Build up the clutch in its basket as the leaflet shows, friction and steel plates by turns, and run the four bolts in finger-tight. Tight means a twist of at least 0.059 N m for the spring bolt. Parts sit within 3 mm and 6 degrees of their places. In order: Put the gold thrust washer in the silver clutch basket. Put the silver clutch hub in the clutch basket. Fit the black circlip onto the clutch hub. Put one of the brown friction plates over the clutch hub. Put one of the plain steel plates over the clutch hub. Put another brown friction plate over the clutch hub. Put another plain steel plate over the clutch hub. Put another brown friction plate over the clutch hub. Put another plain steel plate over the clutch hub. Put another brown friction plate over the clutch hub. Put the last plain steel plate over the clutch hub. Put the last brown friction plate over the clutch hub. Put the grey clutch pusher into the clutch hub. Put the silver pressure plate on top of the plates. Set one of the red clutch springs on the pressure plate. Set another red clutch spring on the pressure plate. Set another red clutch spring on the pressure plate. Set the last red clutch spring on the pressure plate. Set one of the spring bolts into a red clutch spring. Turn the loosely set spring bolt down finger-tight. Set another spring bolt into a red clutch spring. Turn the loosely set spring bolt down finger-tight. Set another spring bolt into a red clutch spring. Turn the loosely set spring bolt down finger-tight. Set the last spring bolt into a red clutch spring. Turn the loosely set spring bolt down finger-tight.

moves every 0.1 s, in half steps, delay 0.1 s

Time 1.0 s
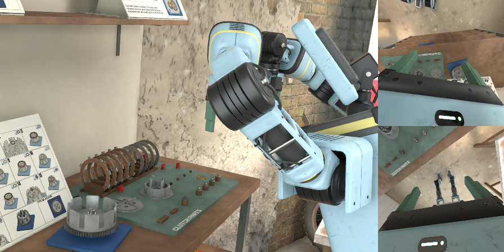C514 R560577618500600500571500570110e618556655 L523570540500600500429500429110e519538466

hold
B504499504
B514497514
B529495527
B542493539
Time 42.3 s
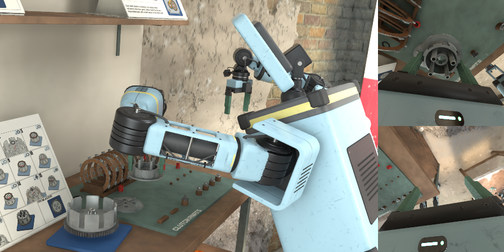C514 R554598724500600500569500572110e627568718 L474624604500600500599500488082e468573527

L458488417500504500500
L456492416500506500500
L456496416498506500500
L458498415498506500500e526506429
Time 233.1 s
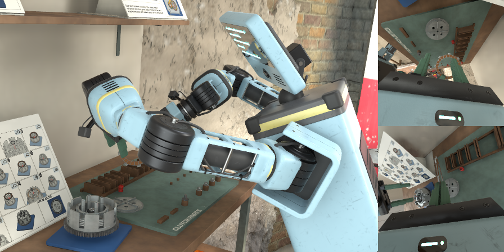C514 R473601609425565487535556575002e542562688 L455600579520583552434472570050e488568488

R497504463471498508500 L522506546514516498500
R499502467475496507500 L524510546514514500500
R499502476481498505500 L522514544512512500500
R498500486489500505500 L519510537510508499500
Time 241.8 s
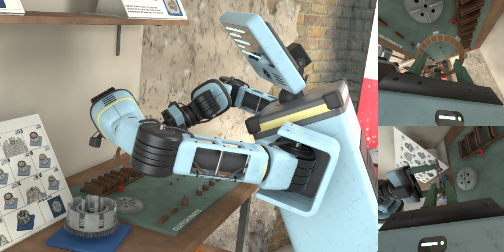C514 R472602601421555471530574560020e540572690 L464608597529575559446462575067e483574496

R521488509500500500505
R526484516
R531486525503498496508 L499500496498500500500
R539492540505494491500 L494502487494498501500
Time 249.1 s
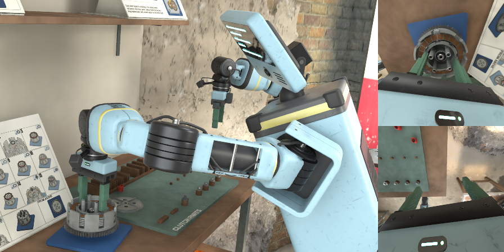C514 R534606698500600500526501597100e603573723 L444629544500600500419500559061e490568483

L504466503500502500507
L507460507500502500493
L522464519500504500500
L540470532500508500492
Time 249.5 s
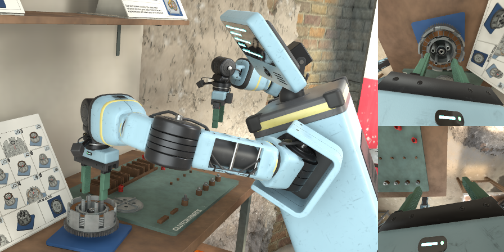C514 R534606697500600500526501597100e603573723 L445622545499600500420500559051e491566483

L556478544500512498500
L567484552500514498496e498480516
Re502494498 L570490558500516500500
R500500500 L572496561500516500496
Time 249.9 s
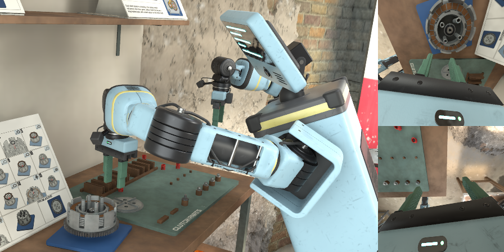C514 R534606697500600499526500597100e603574723 L458617555500600500425500567040e491562485

L572504563500514500500e489484535
L567506566500514500496
L567514566500516498500
L567516566500516498497
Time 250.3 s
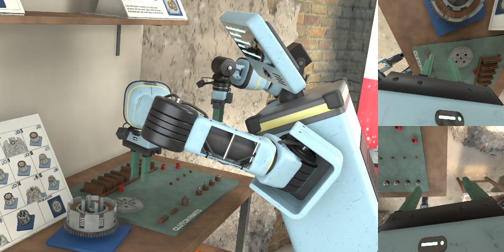C514 R534606697500600500526500597100e603572723 L471618567499600500432500574032e488559492

L567516566500514498500
L567514568502514500496e487486565
L565516566502516500500
L565516566500516500500
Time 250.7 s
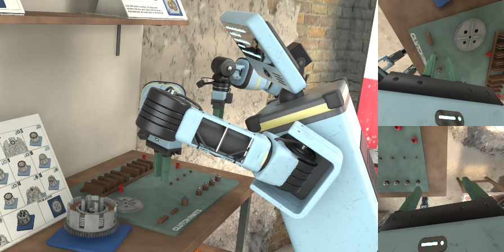C514 R534606697500600500526500597100e603572723 L488621584499600500442499582025e485557505

L562518561500514498500
L559518557500512498500
R500500500 L546524545500508500500e500498559
L534528533502506500503
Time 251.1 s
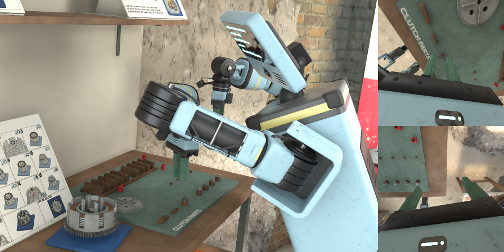C514 R534606698500600500526500597100e603572723 L499625595500600500450500587025e483556521

L521528521
L514528514500500500496
L509524509500500500500
L505514507
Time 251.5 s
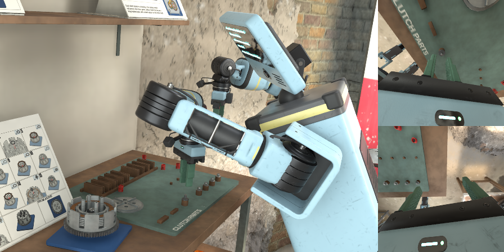C514 R534606697500600500526500597100e603573723 L505632601500600500452500588024e483557529

L502506502
hold
hold
L500500500
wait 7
L500506500500500500497
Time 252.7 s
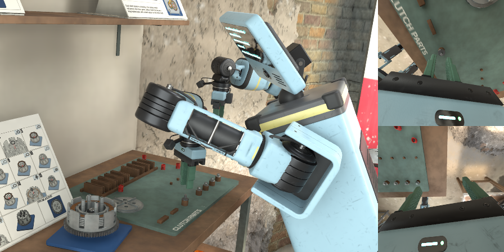C514 R534606698500600500526501597100e603573723 L506633601500600500452500588024e483559530

L500512500500500500495
L500518498
L500522498
L500524500
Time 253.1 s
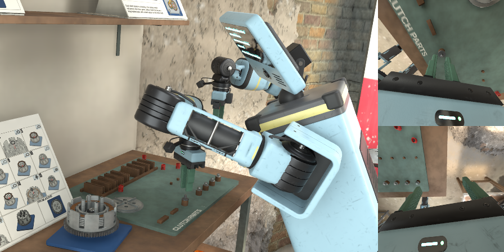C514 R534606698500600500526501597100e603573723 L505636601500600500452500588019e482560530

L502522500
L500520500
L500518500
L500514500
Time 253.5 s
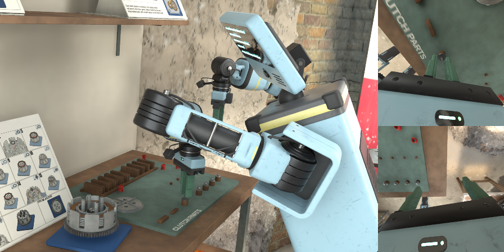C514 R534606698500600500526501597100e603573723 L506640601500600500452500588019e482562531

L500510500
hold
hold
hold
hold
L500500500
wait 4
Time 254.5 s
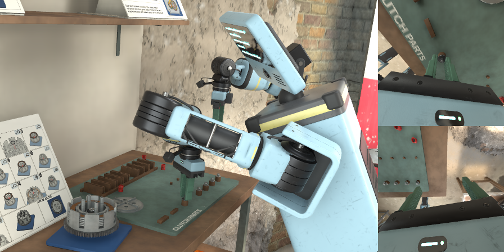C514 R534606698500600500526501597100e603573723 L506642601500600500452500588019e481564532

hold
hold
hold
L499502504500500500496
L497504506
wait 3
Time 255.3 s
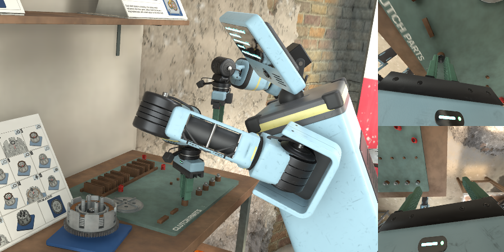C514 R534606698500600500526501597100e603573723 L505643602500600500452500588015e481564532

hold
hold
hold
hold
hold
hold
hold
L500500500500500500485
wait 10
L500498500
L500494500
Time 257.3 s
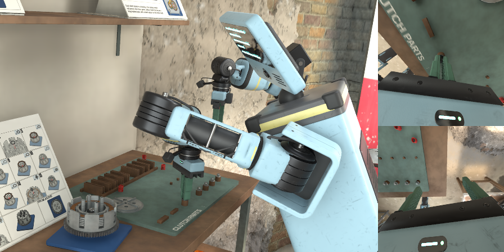C514 R534606698500600500526501597100e603573723 L505643602500600500452500588007e481564532

L500490500
L502486500
L500480500
L498474498
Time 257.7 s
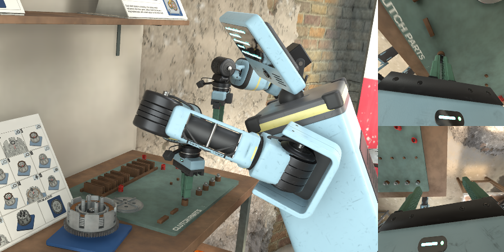C514 R534606698500600500526501597100e603573723 L505641602500600500452500588007e481563532

L495468493500498498500
L488460486500494500500
L475454474500490500500e507472463
L465450463500488500500
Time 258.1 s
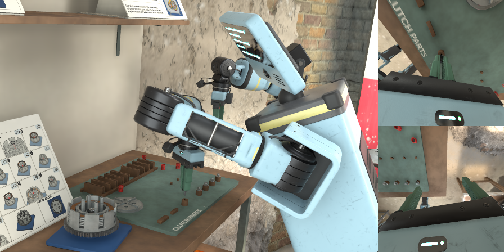C514 R534606698500600499526501597100e603573723 L504634600500600500451500587007e482560529

L458446456500486500500
L456448453498484500500
L450452451498482500500
L445460446500480500500
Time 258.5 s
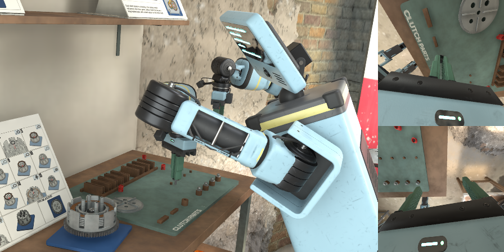C514 R534606697500600499526501597100e603572723 L497624593500600501443499582007e484555516

L440474441500476500500
L432484438498474500500
L430492440498472500500
L430494440500472502500e515506448
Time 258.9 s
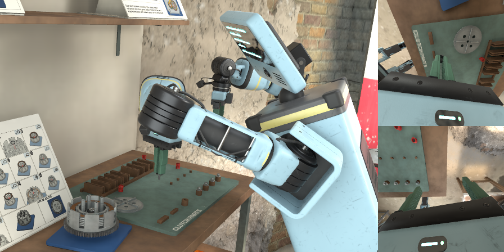C514 R534606697500600499526501597100e603572723 L483616579500600500429500570007e486555502

L430496436500470502500
L431494434500470500500
L431494434500472500500
L430496436498472500500
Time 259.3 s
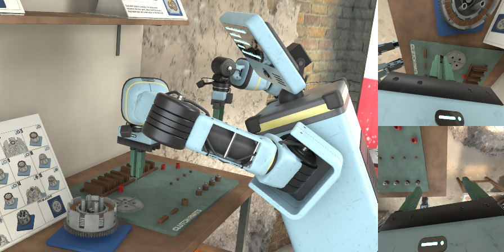C514 R534606698500600499526501597100e603573723 L467615565500600500415500553007e489558491

L432498440498472502500
L435500442500474502500e509506481
L443502449500478500500
L452506457500482500500
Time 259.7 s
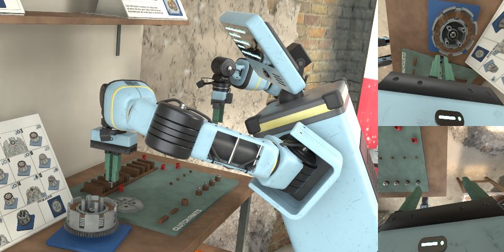C514 R534606698500600499526501597100e603573723 L453614552500600500406500534007e492560485

L464514469500488502500
L475520478500492502500
L486522488
L493524495500498500500
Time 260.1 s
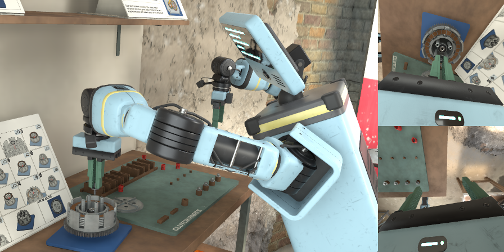C514 R534606697500600500526501597100e603573723 L444617544500600500403500524007e492563483

L498524500
L502522500
L502518500
L500512500
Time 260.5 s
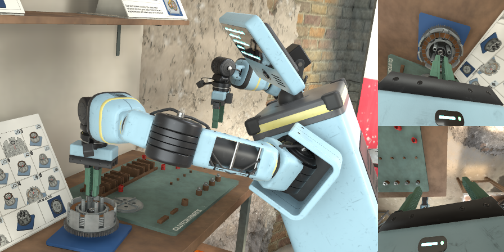C514 R534606698500600500526501597100e603573723 L444622544500600500403500524007e491565483

L500506500
hold
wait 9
L500502500
L500506500
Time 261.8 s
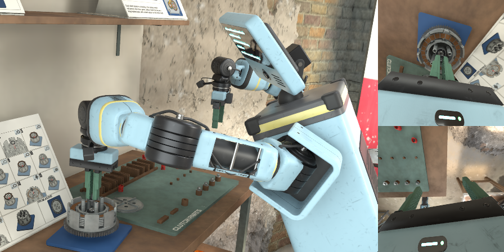C514 R534606698500600500526501597100e603573723 L444624544500600500403500524007e491566483

L500508500
L500508500
L502508500
L502508500
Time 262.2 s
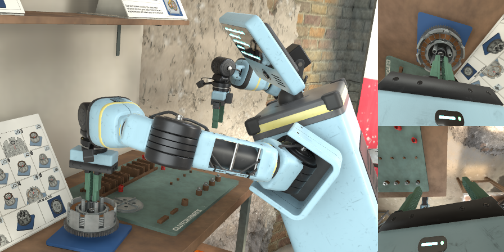C514 R534606698500600500526501597100e603573723 L444625544500600500403500524007e491566483

hold
L500502500
hold
hold
hold
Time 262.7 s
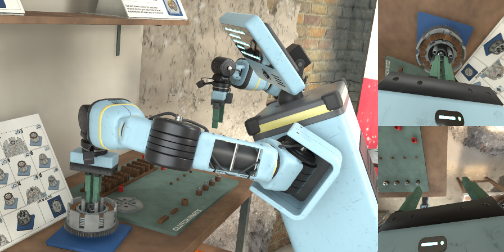C514 R534606698500600500526501597100e603573723 L444626544500600500403500524007e491567483

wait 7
L500502502
L500504502
L500506500
L500506500
L500508500
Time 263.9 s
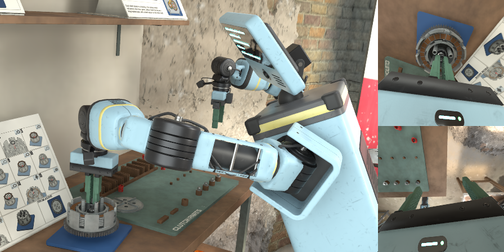C514 R534606697500600500526501597100e603573723 L444627544500600500403500524007e491567483

L500508500
L500506500
L500504500
hold
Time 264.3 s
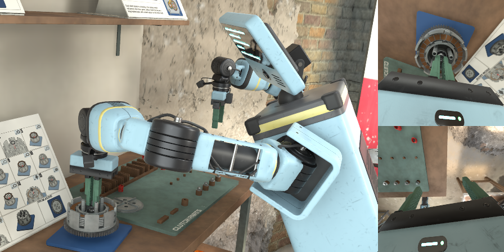C514 R534606698500600500526501597100e603573723 L444628544500600500403500524007e491567483

L500502500
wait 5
L500502500
L500504500
L500506500
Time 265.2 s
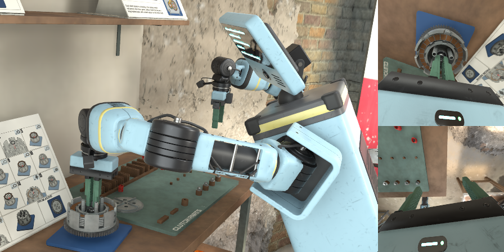C514 R534606698500600500526501597100e603573723 L444629544500600500403500524007e491568483

L500508500
L500508500
hold
L500504500
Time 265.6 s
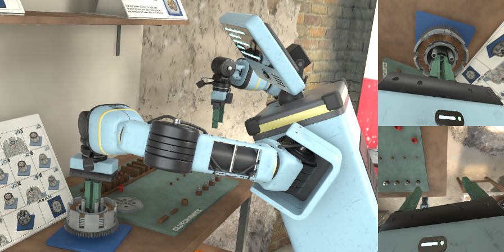C514 R534606697500600500526501597100e603573723 L444630544500600500403500524007e490568483

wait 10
L500506500
L500508500
hold
hold
hold
hold
hold
L500504500500500500514
L500502500500500500517
L500500500
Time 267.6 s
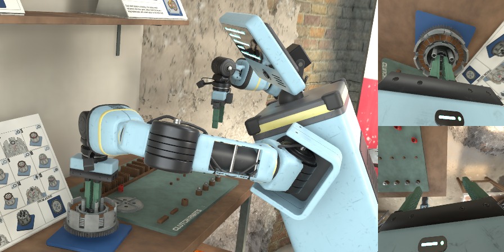C514 R534606698500600499526501597100e603573723 L444630544500600500403500524008e490568483

L500496500
hold
hold
hold
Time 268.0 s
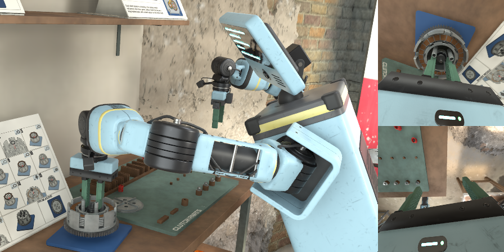C514 R534606698500600500526501597100e603573723 L444630544500600500403500524024e490568483

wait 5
L500498500e500492502
L500494500
L500486500
L502484500500500498507
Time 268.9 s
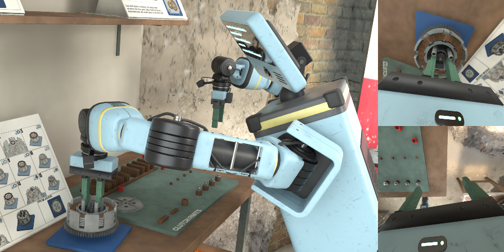C514 R534606697500600500526501597100e603572723 L444629544499600500403499524024e491567483

L500470502500500500500
L501464506500502500523
L507466521500506500500
L513474538500510500532
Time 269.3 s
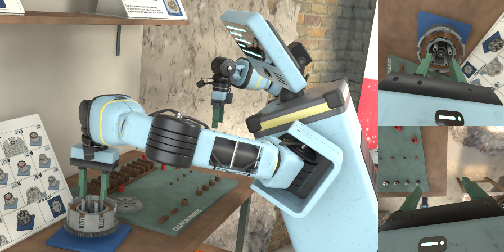C514 R534606697500600500526501597100e603572723 L444623545500600500403500525052e491565483

L520484557500514500500
L526492572500520500520
L529500581500522500500e482484554
L529506581500520500509
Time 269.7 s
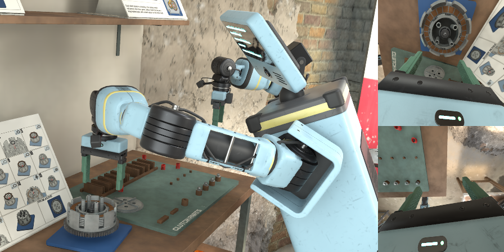C514 R534606697500600500526500597100e603572723 L449620558500600500407500536088e488562490

L528512575500518500500
L526518572500516500509
L522528570500514500500
L522530570500514500504
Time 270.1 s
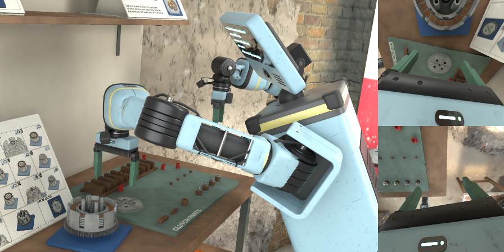C514 R534606697500600500526500597100e603573723 L455623575500600500412500548106e484561502

L523530566500514500500
L522530560502512500500
L518532545502508500500
L514534530500506500500
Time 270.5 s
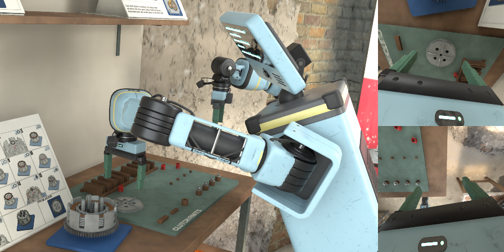C514 R534606698500600500526500597100e603573723 L459629588500600500417500556110e481563514

L508532517e497506520
L503530508
L501520504
L500514502
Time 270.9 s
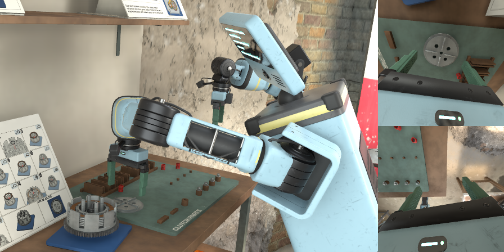C514 R534606698500600499526501597100e603573723 L461636592500600500419500558110e480565519

hold
L500502500
hold
hold
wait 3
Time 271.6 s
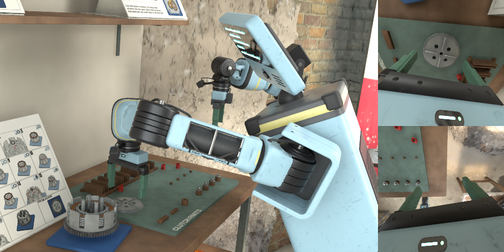C514 R534606698500600500526501597100e603573723 L461637592500600500418500558110e480566519

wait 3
L500506502500500500497
L500512502500500500495
L502518502
L501522504
L502524502
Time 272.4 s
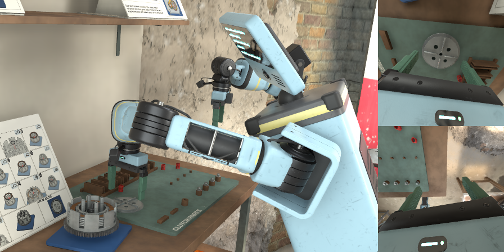C514 R534606698500600500526501597100e603573723 L461639592500600500418500558105e480567519

L500522500
L500520500
L500518502
L500514500
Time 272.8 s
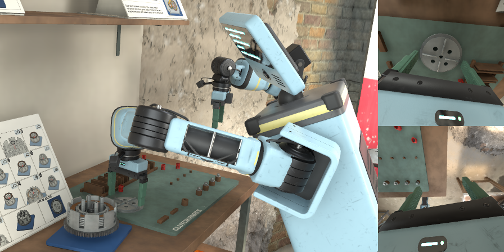C514 R534606698500600500526501597100e603573723 L461644593500600500418500558105e479570520

L500508500
L500504500
hold
hold
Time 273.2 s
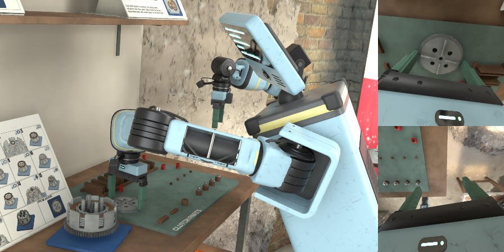C514 R534606698500600500526501597100e603573723 L461646593500600500418500558105e479571520

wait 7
L500502498500500500496
L500504498
L500506498
L500506500
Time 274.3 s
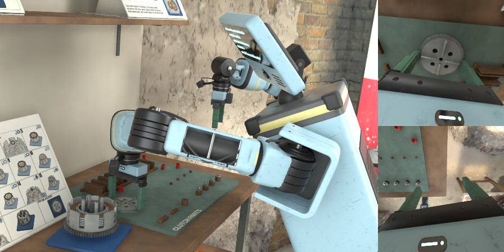C514 R534606698500600500526501597100e603573723 L461647592500600500418500558101e479571520

L500504500
L500504500
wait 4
L500502500500500500460
L500502500500500500460
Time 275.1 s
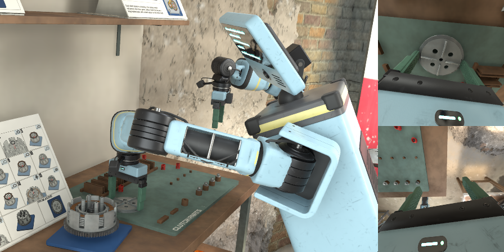C514 R534606697500600500526501597100e603573723 L461647592500600500418500558100e479571520

L500502500500500500460
L500502500500500500490
L500502500500500500490
L500502500500500500490
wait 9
L500500500
L500496500
L500490500
L500482500
L500474500
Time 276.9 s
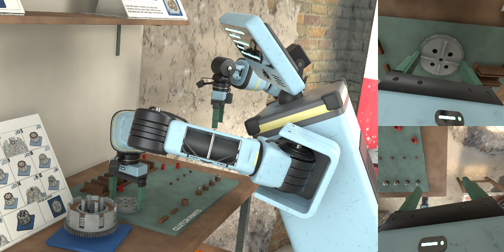C514 R534606698500600499526501597100e603573723 L461647592500600500418500558095e479571520

L498466500
L499458496500498500500
L497452490
L495448481500496500500
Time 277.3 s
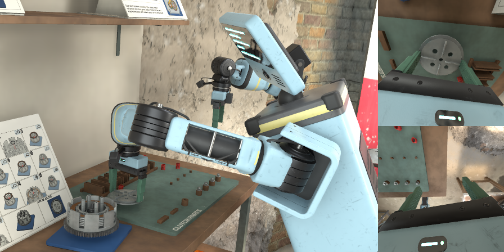C514 R534606698500600499526501597100e603573723 L461640592500600500418500557095e480568519

L492446473500494500500
L489444466500492500500
L485446462500492498500e513472467
L484454457500490500500
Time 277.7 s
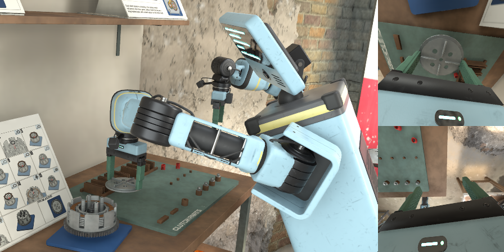C514 R534606698500600499526501597100e603573723 L459628586499600500416500554095e482563513

L483462451500488500500
L480474443500486500500
L477482436500486500500
L475488432500484500500
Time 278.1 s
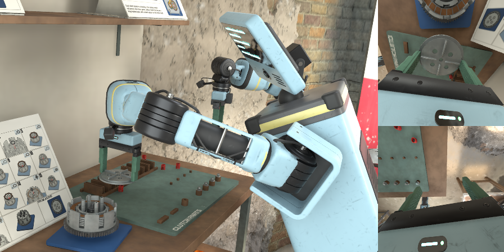C514 R534606698500600499526501597100e603573723 L455620576500600500411500546095e484559504

L475490432498484500500
L475490434498484500500
L477490436500484500500
L480494441500486500500
